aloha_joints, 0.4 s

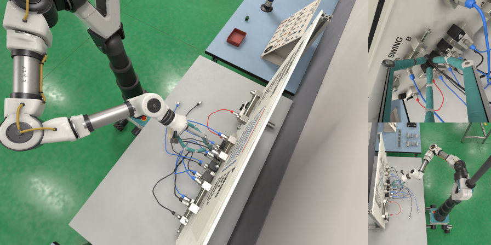R joints 61 55 -91 118 12 -54 -104, 664 -158 283, 75 17 -64, -62 -14 -77, 18, tips 0 -16 199, 13 7 199, -13 8 199. Torso joints 528. Base. Camera 709 -396 1038, -22 33 -92, 81 59 2
[1.061, 0.959, -1.583, 2.060, 0.218, -0.941, -1.807, 0.10, 0.000, -0.016, 0.199, 0.013, 0.007, 0.199, -0.013, 0.008, 0.199, 0.528, 0.000, 0.000, 0.000]

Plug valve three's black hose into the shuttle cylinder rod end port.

[1.086, 1.011, -1.608, 2.211, 0.215, -1.001, -1.803, 0.10, 0.000, -0.016, 0.199, 0.014, 0.008, 0.199, -0.014, 0.008, 0.199, 0.528, 0.000, 0.000, 0.000]
